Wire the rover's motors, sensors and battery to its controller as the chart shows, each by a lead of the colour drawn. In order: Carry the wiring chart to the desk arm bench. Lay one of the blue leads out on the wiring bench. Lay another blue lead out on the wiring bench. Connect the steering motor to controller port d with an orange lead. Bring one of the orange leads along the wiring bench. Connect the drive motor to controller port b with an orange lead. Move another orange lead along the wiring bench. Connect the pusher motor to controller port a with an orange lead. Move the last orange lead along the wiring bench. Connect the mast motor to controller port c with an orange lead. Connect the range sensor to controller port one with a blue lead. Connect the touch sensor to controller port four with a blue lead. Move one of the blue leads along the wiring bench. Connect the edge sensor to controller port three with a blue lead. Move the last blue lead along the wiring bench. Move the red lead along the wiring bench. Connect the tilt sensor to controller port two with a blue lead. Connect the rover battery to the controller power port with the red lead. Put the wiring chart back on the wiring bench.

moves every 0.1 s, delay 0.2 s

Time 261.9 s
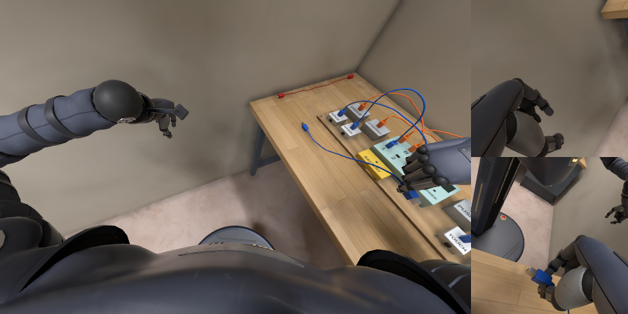C559 R597586280500600501401500485003t515535624i516560625m507545563r490543556l478542551e639553213 L452600337491600501492500400017t515475625i515431626m507456574r490460566l479461559e378564287

R523536468499492500500e486507469
R522538470500494500500
R521540471500494499500
R519540472500495499500
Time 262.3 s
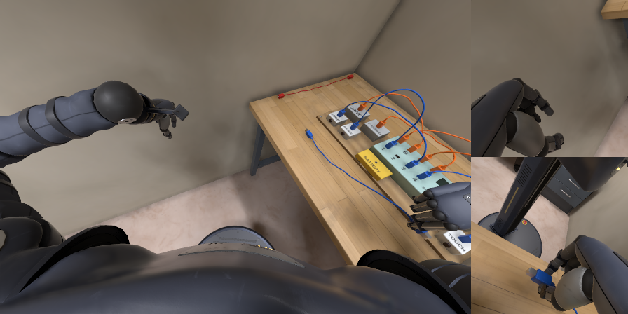C559 R608602265499600501404500472003t515535624i516560625m507545563r489543556l478542551e633558198 L452601337491600501492500400017t515475625i515431626m507456574r490460566l479461559e378564286

R517539474500496499500
R514537479500497499500e494501491
R511532483500498500500e496504495
R508526488500499500500e497504496
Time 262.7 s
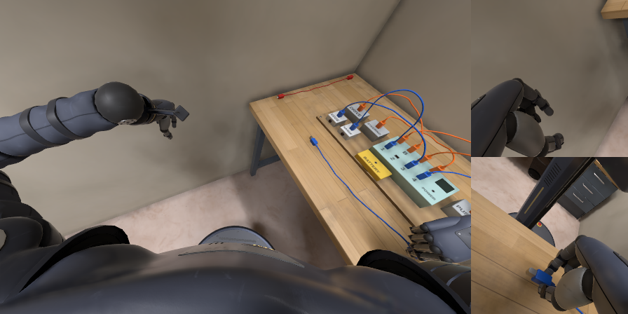C559 R616620253500600501406500465003t515535624i516560625m507545563r489543556l478542551e628558190 L452601337491600501492500400017t515475625i515431626m507456574r490460566l479461559e378565286

R505520492
R502511495
hold
Rt502516494i502485495
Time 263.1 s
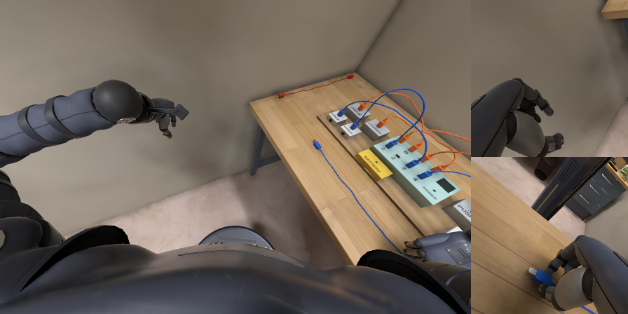C559 R620631247500600501407500463003t515535624i516560625m507545563r489543556l478542551e627559188 L452600337491600501492500400017t515475625i515431626m507456574r490460566l479461559e378564287

hold
R501500500
hold
hold
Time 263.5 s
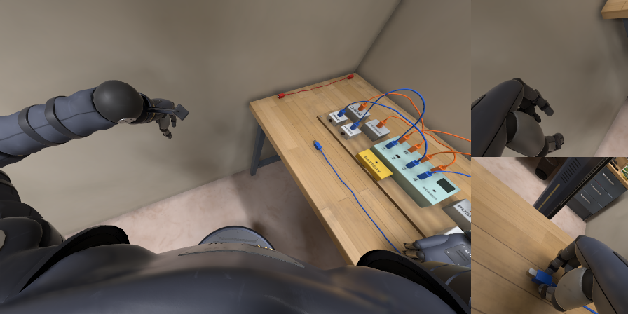C559 R620631247500600501407500463003t514535624i516560625m507545563r489543556l478542551e627559188 L452601337491600501492500400017t515475625i515431626m507456574r490460566l479461559e378564287

hold
R500500500
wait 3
Rt503515495
Rt501507498i501493498
Rt499500500i500501500
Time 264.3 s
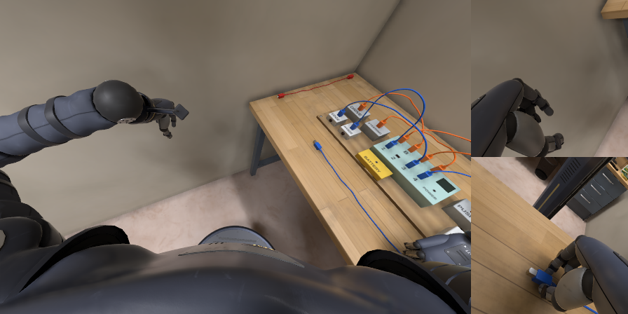C559 R620631247500600501407500463003t514535624i516561625m507545563r489543556l478542551e627559188 L452600337491600501492500400017t515475625i515431626m507456574r490460566l479461559e378564287

Rt500499500i500502500
Rt500498500i500503500
Rt500497500i500504500
Rt500496500
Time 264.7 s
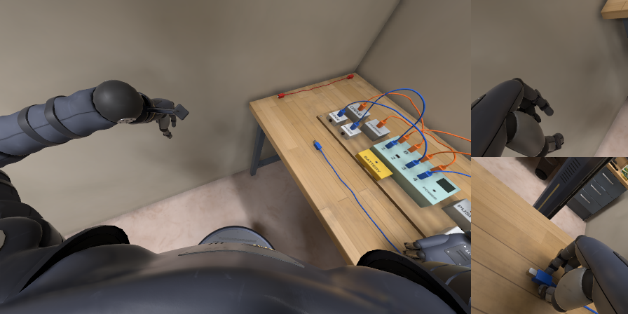C559 R620631247500600501407500463006t514533624i516563625m507545563r489543556l478542551e626559188 L452600337491600501492500400017t515475625i515431626m507456574r490460566l479461559e378564287

Ri499503500
Ri499503500
hold
hold
hold
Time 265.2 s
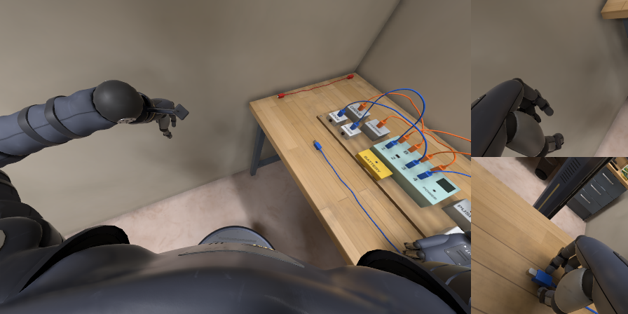C559 R620631247500600501407500463012t514529624i515567625m507545563r489543556l478542551e626559188 L452600337491600501492500400017t515475625i515431626m507456574r490460566l479461559e378564287

R497486503t500497500i500502500m500499503r500498502l500499502
R492473509500501500500t501497500m500499507r500499504l500499503
R486468519502504500500i501500500m500498507r501497505l501497504
R481468529503506500500i500499500m500500503r500499506l501499505e506503510
R478473538503508500500t500499500m500500502r500500504e511504517
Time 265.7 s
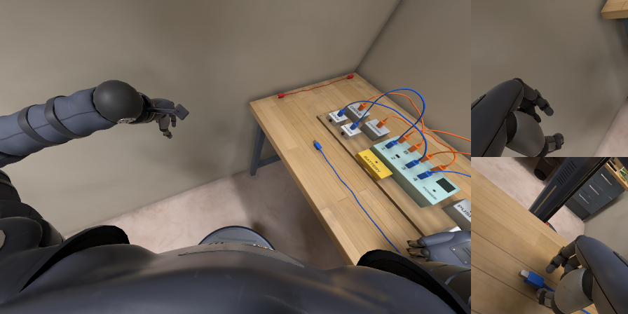C559 R619625249500600501407500464014t514527624i515569625m507544566r490541558l478541552e626558187 L452600337491600501492500400017t515475625i515431626m507456574r490460566l479461559e378564287

R476480542504509500500m500500502r500501503l501500503e514502524
R475486544504509500500r500500502l500500502e515501526
R474490545504510501500m500500502r500500502l500500502
R474493546505510501500m500500502
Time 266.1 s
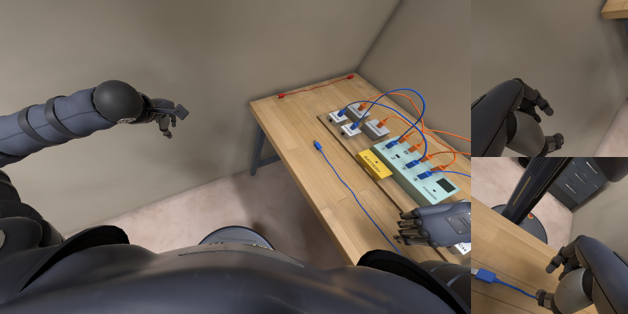C559 R609613264501600506403502474015t515526624i515569625m507543571r490541564l479539557e631558194 L452600337491600501492500400017t515475625i515431626m507456574r490460566l479461559e378564287

R474495546505510500500r500500501
R474496547505510500500m499501502
R475497547505510501500
R476497548505510501500
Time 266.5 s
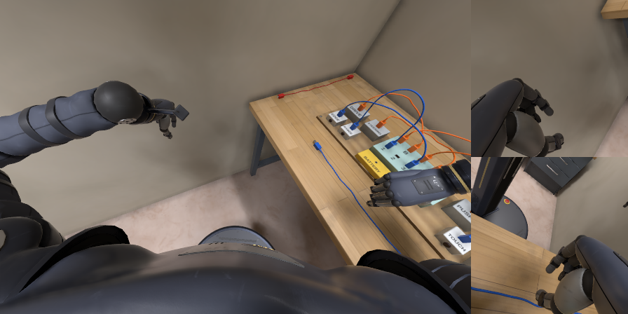C559 R598610284502599511401503489015t515526624i515569625m507542573r490541566l478539559e638556209 L452601337491600501492500400017t515475625i515431626m507456574r490460566l479461559e378564287

R477498548505510500500
R478499549505509500500
R479499549505509500500
R480499550506510500500
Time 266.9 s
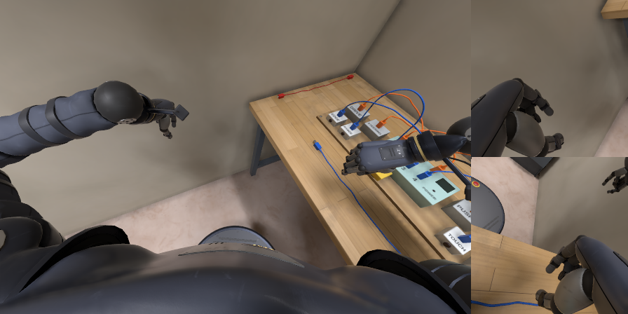C559 R587609305504599517400503504015t515526624i515569625m506543574r490541566l478539559e642551229 L452601337491600501492500400017t515475625i515431626m507456574r490460566l479461559e378564286

R481499550506510500500
R482500551505510500500e490488547
R483501551505510500500e487487547
R485500552505509500500
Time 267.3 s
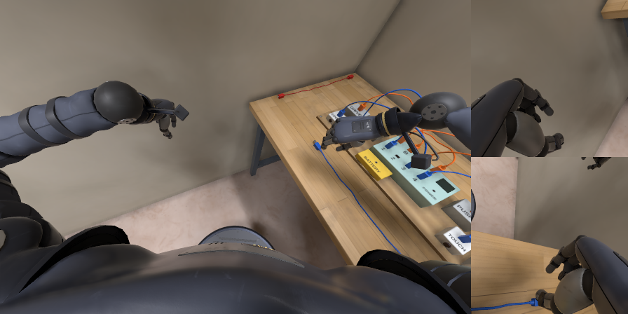C559 R578608327507597522402503518015t515526624i515569625m506543574r490541566l478539559e641547249 L452601337491600501492500400017t515475625i515431626m507456574r490460566l479461559e378564286

R486501552505509500500
R488503552505509499500
R489503553505509499500e478494540
R489504553505509500500e476494538
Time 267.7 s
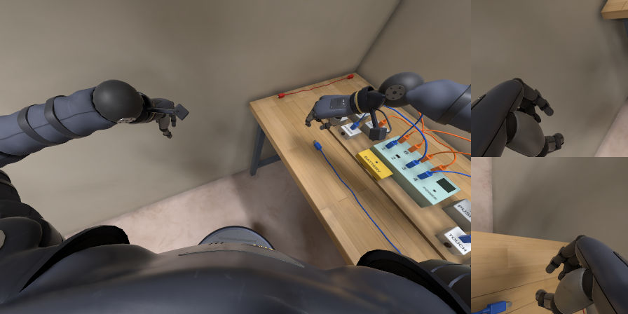C559 R571608349510596526405501532015t515526624i515569625m506543574r490541566l478539559e635542268 L452600337491600501492500400017t515475625i515431626m507456574r490460566l479461559e378564287

R489504553505509500500
R490506553505509499500
R491507553505510499500
R491509553505510499500
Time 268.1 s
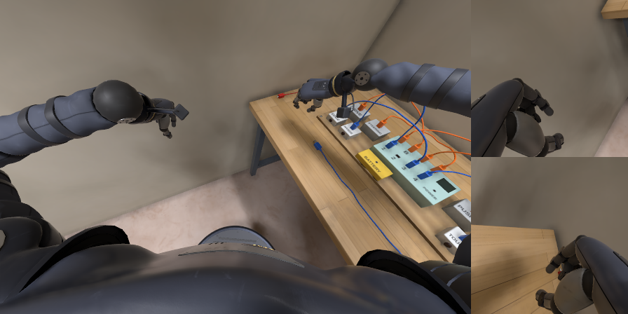C559 R566609372513594530410499544015t515526624i515569625m506543574r490541566l478539559e624541286 L452600337491600501492500400017t515475625i515431626m507456574r490460566l479461559e378564287

R491512552505509499500e464509531
R492514548505509500500e463511529
R494515544505508499500
R496516536505507499500
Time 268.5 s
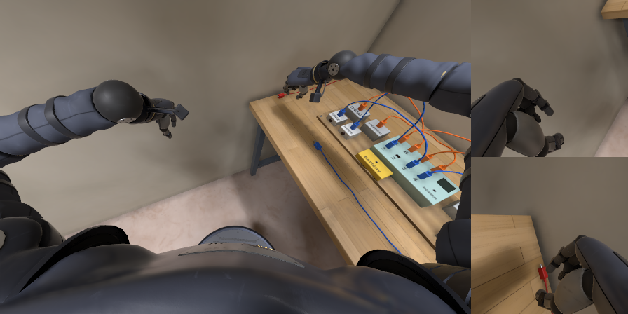C559 R561612395518593533417496556015t515526624i515569625m506543574r490541566l478539559e610544300 L452600337491600501492500400017t515475625i515431626m507456574r490460566l479461559e378564287

R498515528504506499500
R500509516
hold
R503501501
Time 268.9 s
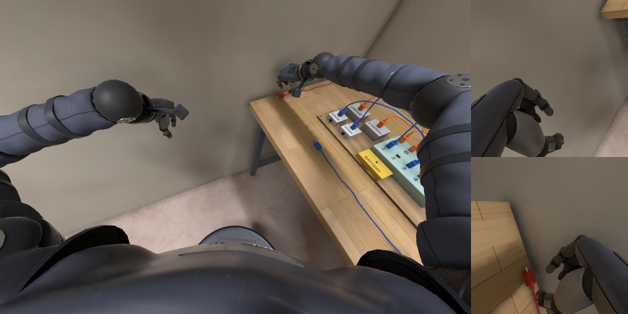C559 R559618410522591536424493564015t515526624i515569625m506543574r490541566l478539559e596551309 L452600337491600501492500400017t515475625i515431626m507456574r490460566l479461559e378564286

hold
hold
R499512505t500501500i500498500
R497523510t501504500i501497500m500500499
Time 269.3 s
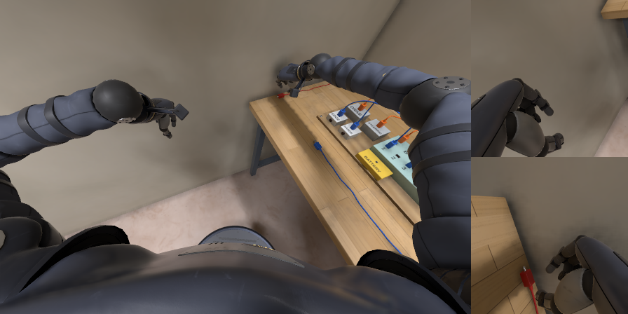C559 R559619412523590537424493565015t515526624i515569625m506543574r490541566l478539559e594553310 L452600337491600501492500400017t515475625i515431626m507456574r490460566l479461559e378564287

R497528508t500501500i500498500m501500500
R499523504t500503500i500497500
R500513501t500499500i499500500m500500501
hold
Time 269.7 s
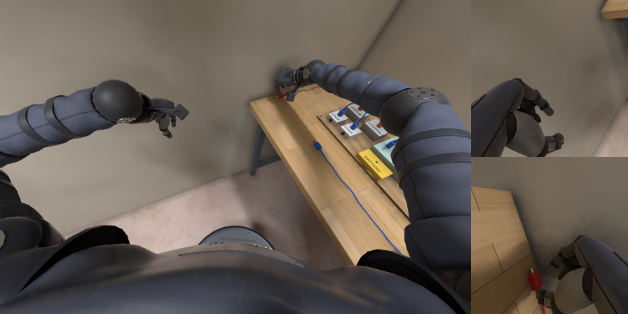C559 R558629415523590536424493565012t515528624i515567625m507543574r490541566l478539559e588562311 L452600337491600501492500400017t515475625i515431626m507456574r490460566l479461559e378564286

Rt500498500i500501500
Rt500503500i500496500
hold
Rt500504500i500495500
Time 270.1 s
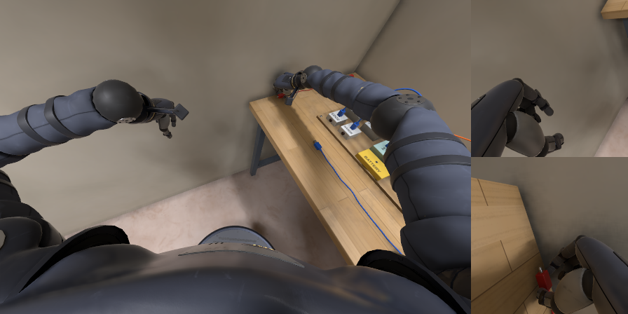C559 R558631415523590537424493565012t515528624i515566625m506543574r490541566l478539559e588563311 L452600337491600501492500400017t515475625i515431626m507456574r490460566l479461559e378564287

Rt501504500i501495500
Rt501500500i500499500
Rt501504499i501496499m500500499
Rt501508497i501492497m500500497r500500497l501500498
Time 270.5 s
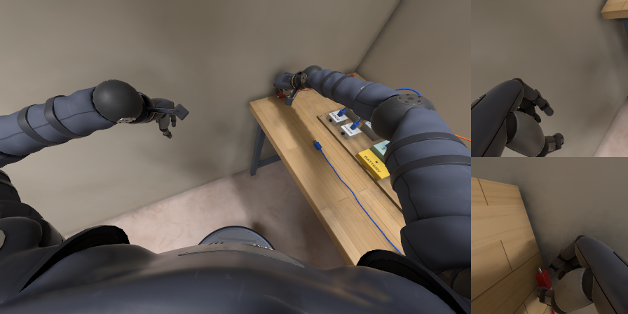C559 R558631415523590537424493565007t514531624i515562626m506543574r490541566l478539559e588563311 L452600337491600501492500400017t515475625i515431626m507456574r490460566l479461559e378564287

Rt502511497i502490497
Rt501508498i501493498m500500497r500500497l501500497
Rt501504499i500496499m500500497r500500497
Rt501503499i500498499m500500497l500500498
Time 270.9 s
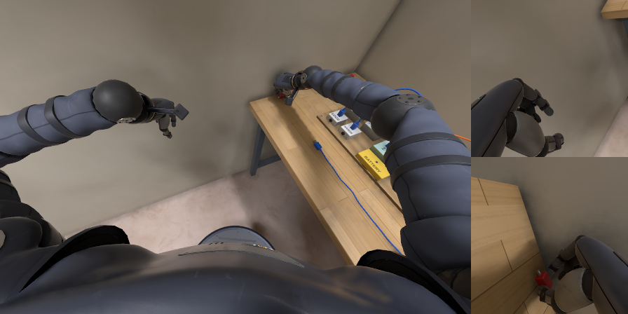C559 R558631415523590537424493565004t515532624i516560625m506543572r490541564l479539558e588563311 L452600337491600501492500400017t515475625i515431626m507456574r490460566l479461559e378564287

Rm500500497r500500497l500500498
Rm500500497r500501498l500501498
R500498500t501505499i500496499
R497488497t501506499i500494499m500501498r500501499l500501499
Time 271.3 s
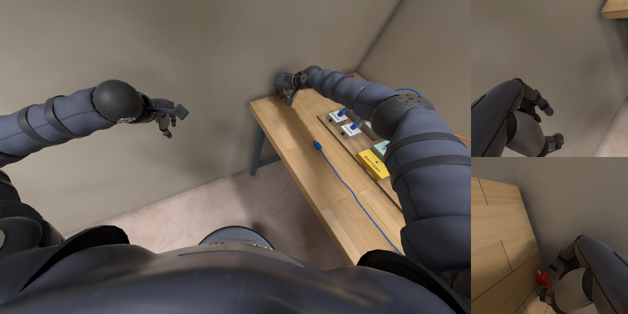C559 R558631415523590537424493565005t515532624i516561625m506544569r490540561l479539555e588563311 L452600337491600501492500400017t515475625i515431626m507456574r490460566l479461559e378564287

R493476494m500501498r500501498l500501498e510474499
R490464491t501507498i501493498m500501498e511464500
R487456489r500501498e511461497
R486452487499499500500t501509498i501492498m500500498l500500499e510460495
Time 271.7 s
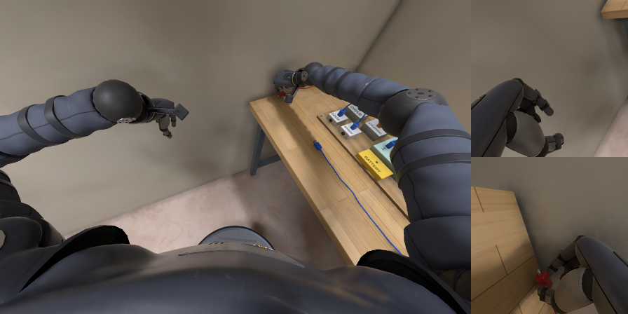C559 R557626414523590537424493565005t515532624i516560625m507544566r490542559l478541553e590558311 L452600337491600501492500400017t515475625i515431626m507456574r490460566l479461559e378564286

R485450487t501510497i501491497
R485450487t502512496i502489496r499501499
R484448487t502513496i502487495
R484449487500499500500t501508498i501493498l500501499e502468492
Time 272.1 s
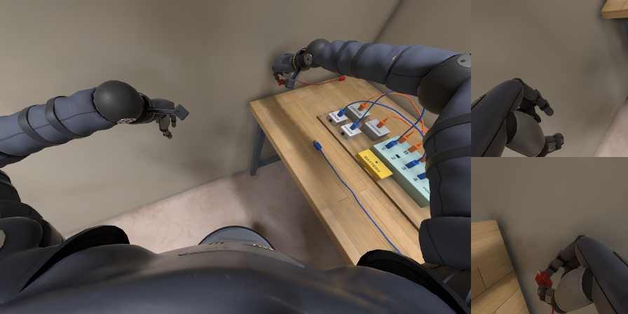C559 R551606409522590537424493564005t515533624i516560625m507545563r490542557l478541552e594541309 L452601337491600501492500400017t515475625i515431626m507456574r490460566l479461559e378564287

R485449487t501506498i501495498e500470492
R484450487499498500500t501506499i501496499e499474492
R484450486499498500500l501500500e498475492
R486450483500497500500e500475490
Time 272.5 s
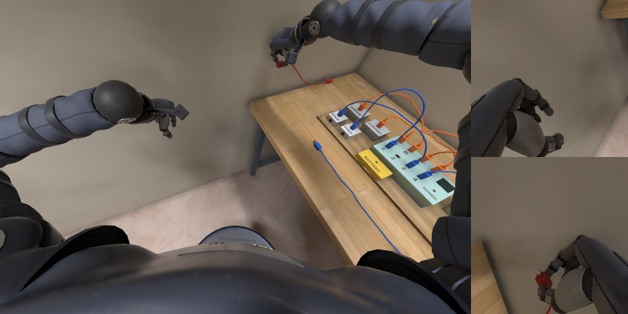C559 R544583403522590537423493563005t515533624i516560625m507545563r489543556l478542551e595527306 L452600337491600501492500400017t515475625i515431626m507456574r490460566l479461559e378564287

R489452478500496500500t501507498i500493498l501499501e505477487
R494455471500495500500e512480483
R498460465500493500500i501493498e518483480
R505468458499490500500t501508498i501492498e526489476
